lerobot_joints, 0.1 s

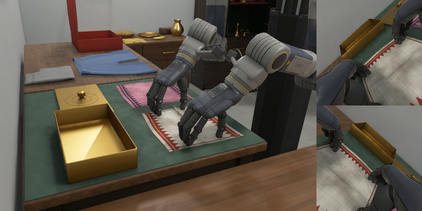R joints -64 6 22 101 -24 -74 39, 409 26 16, 4 6 -100, 100 7 4, 71, tips 15 3 125, 21 89 125, 4 89 125, -12 90 122, -28 92 108. L joints 10 -6 0 112 19 -71 -25, 419 190 16, 2 -6 -100, -96 27 -4, 72, tips 15 -2 124, 21 -89 125, 4 -89 125, -13 -89 122, -28 -92 108. Torso joints 572. Base. Camera 804 659 359, -45 -80 -41, -88 48 1
{"right_j1.pos": -64.1, "right_j2.pos": 6.0, "right_j3.pos": 21.6, "right_j4.pos": 101.3, "right_j5.pos": -24.1, "right_j6.pos": -73.6, "right_j7.pos": 38.8, "right_grip.pos": 74, "right_thumb_x.pos": 15.1, "right_thumb_y.pos": 3.3, "right_thumb_z.pos": 124.9, "right_index_x.pos": 20.8, "right_index_y.pos": 89.0, "right_index_z.pos": 125.5, "right_middle_x.pos": 4.1, "right_middle_y.pos": 89.3, "right_middle_z.pos": 125.3, "right_ring_x.pos": -12.3, "right_ring_y.pos": 90.0, "right_ring_z.pos": 121.7, "right_little_x.pos": -27.5, "right_little_y.pos": 91.7, "right_little_z.pos": 108.4, "left_j1.pos": 9.6, "left_j2.pos": -5.8, "left_j3.pos": -0.1, "left_j4.pos": 111.8, "left_j5.pos": 19.1, "left_j6.pos": -71.5, "left_j7.pos": -24.8, "left_grip.pos": 75, "left_thumb_x.pos": 15.5, "left_thumb_y.pos": -1.9, "left_thumb_z.pos": 124.3, "left_index_x.pos": 21.2, "left_index_y.pos": -89.0, "left_index_z.pos": 125.3, "left_middle_x.pos": 4.0, "left_middle_y.pos": -89.3, "left_middle_z.pos": 125.4, "left_ring_x.pos": -12.5, "left_ring_y.pos": -89.5, "left_ring_z.pos": 121.8, "left_little_x.pos": -27.6, "left_little_y.pos": -91.7, "left_little_z.pos": 108.3, "t1.pos": 571.6, "forward.pos": 0.0, "left.pos": 0.0, "turn_left.pos": 0.0}

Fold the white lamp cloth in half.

{"right_j1.pos": -63.6, "right_j2.pos": 6.2, "right_j3.pos": 21.8, "right_j4.pos": 100.4, "right_j5.pos": -24.3, "right_j6.pos": -72.6, "right_j7.pos": 38.5, "right_grip.pos": 73, "right_thumb_x.pos": 16.1, "right_thumb_y.pos": 4.3, "right_thumb_z.pos": 124.8, "right_index_x.pos": 20.7, "right_index_y.pos": 89.2, "right_index_z.pos": 125.5, "right_middle_x.pos": 4.2, "right_middle_y.pos": 89.2, "right_middle_z.pos": 125.2, "right_ring_x.pos": -12.2, "right_ring_y.pos": 90.2, "right_ring_z.pos": 121.7, "right_little_x.pos": -27.4, "right_little_y.pos": 91.7, "right_little_z.pos": 108.6, "left_j1.pos": 9.5, "left_j2.pos": -4.8, "left_j3.pos": -0.3, "left_j4.pos": 110.4, "left_j5.pos": 19.2, "left_j6.pos": -70.6, "left_j7.pos": -24.8, "left_grip.pos": 63, "left_thumb_x.pos": 15.2, "left_thumb_y.pos": -4.4, "left_thumb_z.pos": 124.6, "left_index_x.pos": 21.2, "left_index_y.pos": -89.0, "left_index_z.pos": 125.3, "left_middle_x.pos": 4.1, "left_middle_y.pos": -89.5, "left_middle_z.pos": 125.5, "left_ring_x.pos": -12.5, "left_ring_y.pos": -89.5, "left_ring_z.pos": 121.8, "left_little_x.pos": -27.4, "left_little_y.pos": -91.8, "left_little_z.pos": 108.2, "t1.pos": 571.3, "forward.pos": 0.0, "left.pos": -0.1, "turn_left.pos": 0.0}
